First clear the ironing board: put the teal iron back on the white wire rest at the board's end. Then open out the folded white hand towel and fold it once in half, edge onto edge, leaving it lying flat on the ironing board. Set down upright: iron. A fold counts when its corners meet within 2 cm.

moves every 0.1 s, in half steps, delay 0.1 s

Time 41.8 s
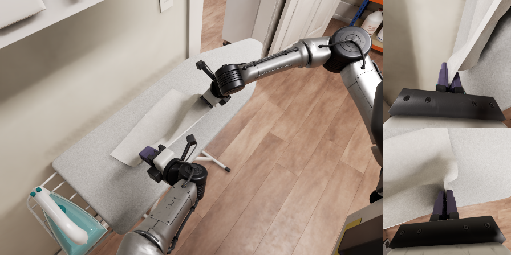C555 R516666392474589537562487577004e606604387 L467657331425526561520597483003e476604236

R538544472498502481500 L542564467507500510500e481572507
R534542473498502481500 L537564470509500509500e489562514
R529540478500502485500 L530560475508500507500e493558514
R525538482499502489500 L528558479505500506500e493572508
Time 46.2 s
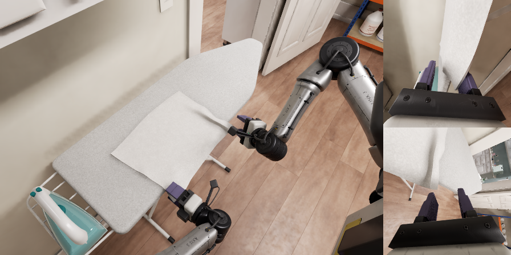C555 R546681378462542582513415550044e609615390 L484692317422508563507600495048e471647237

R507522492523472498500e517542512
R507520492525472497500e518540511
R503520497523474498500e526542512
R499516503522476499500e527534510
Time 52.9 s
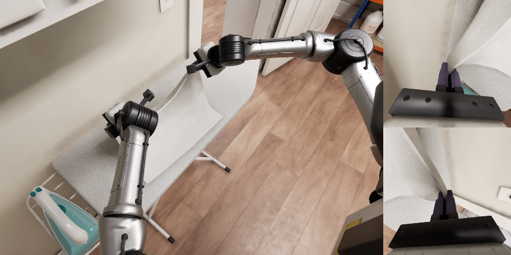C555 R501642413444569545446428544003e610607389 L441646351445570545554571456003e476619248

R449536543499500498500 L473524523
R455536536 L491510509
R471524522e462514489
hold
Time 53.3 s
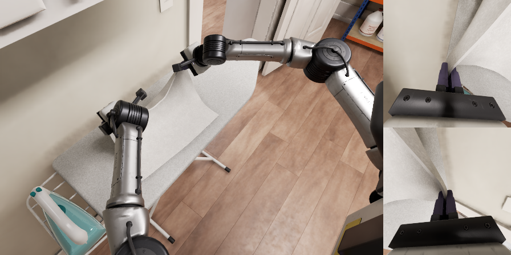C555 R491649421444570544445429544003e598614386 L436650355445570545555571456003e478623254

hold
hold
hold
hold
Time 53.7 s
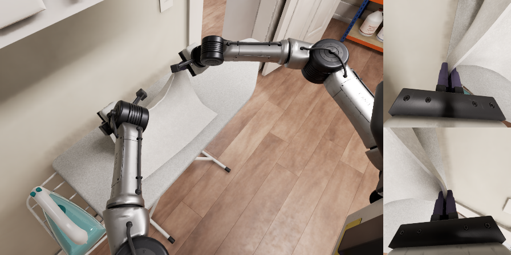C555 R490650421444570545446429544003e596614385 L437650355445570545555571456003e478623254

R500500500
hold
R507506497 L504504498
R529520482499502498500 L513520490499502498500e492500484
R551536468 L523536478
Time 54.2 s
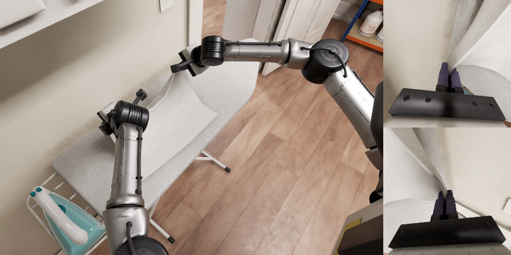C555 R490650421444570545446429544003e597614386 L437650355445570545555571456003e478623254

R559544462499504498500 L530542471499502498500
R557546461 L532544470497504499500
R549544462497504499500 L532544470
R545544464e536506512 L533546467499504498500
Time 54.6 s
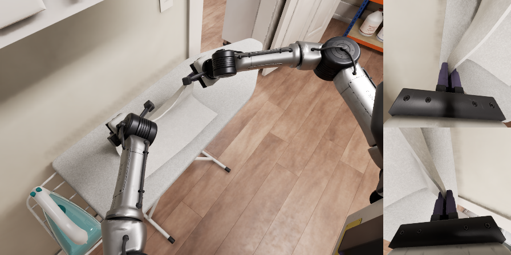C555 R501658414446570546446429545003e607614390 L442658349446571546554571454003e475625247

R542546463499504498500 L539546465
R541548464 L539546465500504500500
R536552468499504498500 L535550466500504500500
R532550470 L532552470499504498500
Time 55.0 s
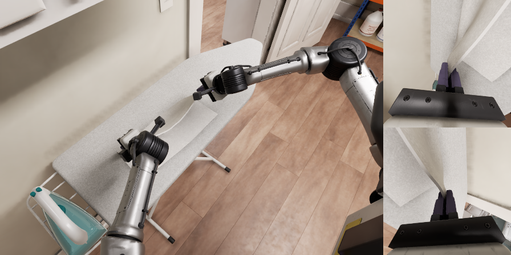C555 R511668406447571547447429547003e614617392 L450667342447571547553571453003e471628239

R529550471500504500500 L529550473e493520481
R528548474 L526548475498502501500e495516485
R523544478 L523544478e496518486
R520540482 L522540481e496518486
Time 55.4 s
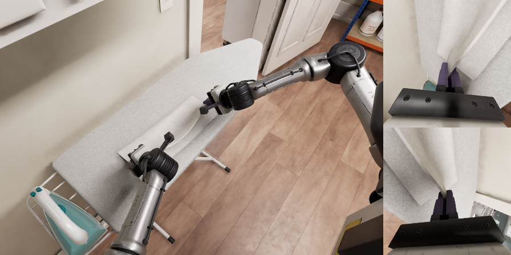C555 R517678400448571548448429548003e617621394 L456678336448571548552570452003e470633234

R518536483 L518538483
R516530486497500499500 L516530486
R509518491 L509518491499502498500
hold
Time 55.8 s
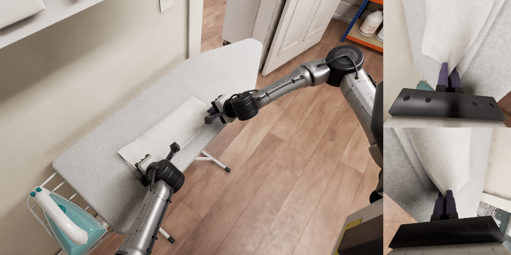C555 R521685397448571548448429548003e619625395 L460685333448571548552570452003e469637232

R498500501500500500500
hold
hold
hold
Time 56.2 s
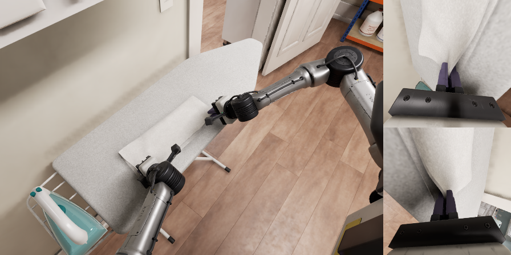C555 R521686396448571548448430549003e619626395 L461686333449571548552570451003e469637232

hold
R500500500500500500519 L500500500500500500519
L500500500
hold
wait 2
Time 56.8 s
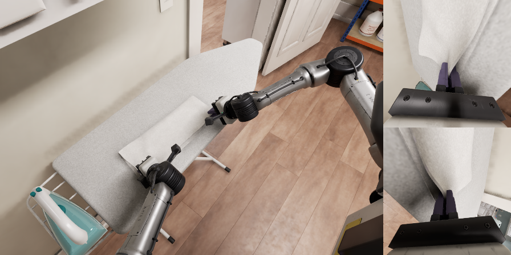C555 R521686396448571548448430548007e619626395 L461686333449571548552570451003e469637232

hold
hold
hold
R505496496 L504496498
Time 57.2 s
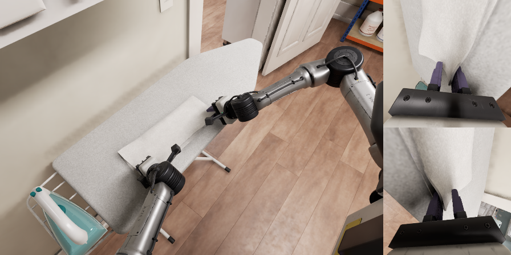C555 R521686396448571548448430549022e619626395 L461686332449571548552570451022e469637232

R521484484 L519484485
R536470473e529482502 L535472471
R542464467e536474501 L543464465
R540462466 L542462467
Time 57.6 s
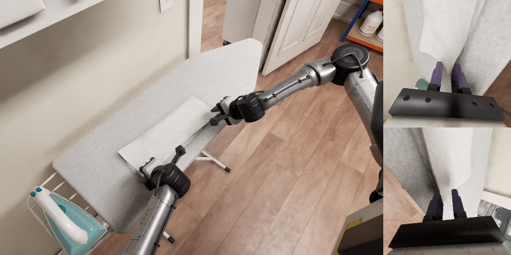C555 R526682392448571548448430548022e623624395 L465682329449571548552570451022e468636229

R539460469 L539460469
R539458469 L539458469
R541454466 L541452466e500464480
R545446464 L545448464
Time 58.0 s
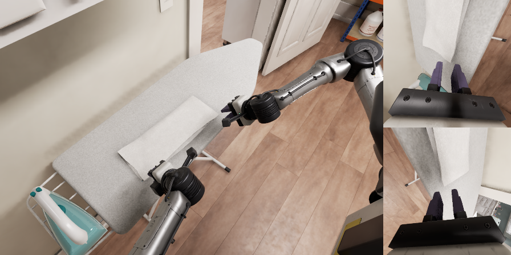C555 R533675387448571548448430549022e630620395 L473675323449571548552570451022e468631225

R545444464 L545444464
R545444464 L545442464
R545444464e536468492 L545442464
R541448466e532472492 L541448466
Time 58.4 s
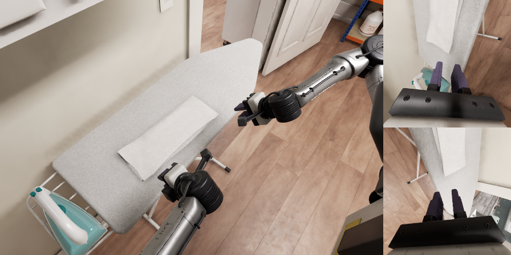C555 R544662378448571548448430548022e638615394 L483662314449571548552570451022e468624221

R526468479 L526468479
hold
hold
hold
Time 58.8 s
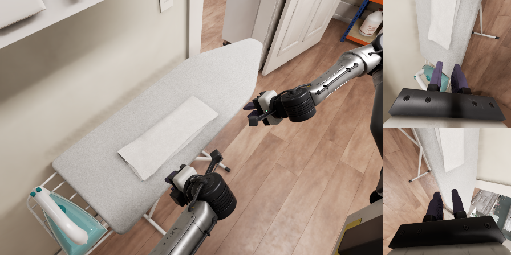C555 R549656374448571548448430549022e642612393 L488656310449571548552570451022e469619219

L500500500
hold
hold
hold
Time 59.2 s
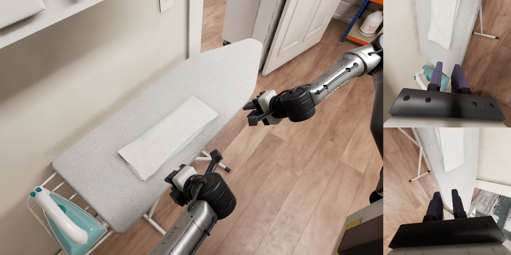C555 R548656374448571548448430549022e642612393 L488656310449571548552570451022e469619219

hold
hold
hold
hold
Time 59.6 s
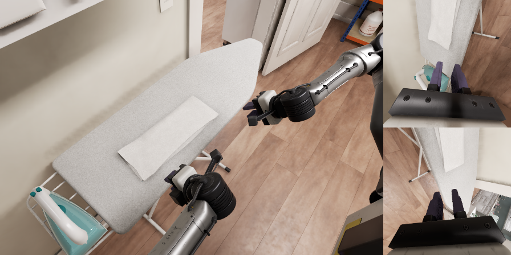C555 R548656374448571548448430549022e642612393 L488656310449571548552570451022e469619219

hold
hold
hold
hold
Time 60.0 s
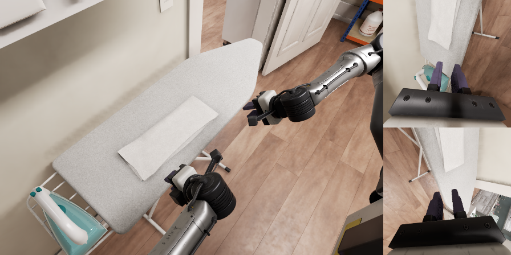C555 R548656374448571548448430549022e642612393 L488656310449571548552570451022e469619219

done
